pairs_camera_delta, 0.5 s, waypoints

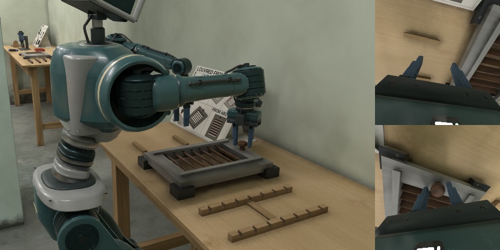R 196 64 1426, -2 96 29, 88 15 -45, 44. L -24 -17 1554, -1 96 29, 48 26 -84, 70. Base. Camera 1344, 1 -96 -29

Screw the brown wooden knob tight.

R: position x=+0 y=+0 z=+0 grip=-44 | L: position x=+0 y=+0 z=+0 rotation rx=+0.1 ry=+0.0 rz=+0.0 | base forward=+0 left=+0 turn_left=+0.0
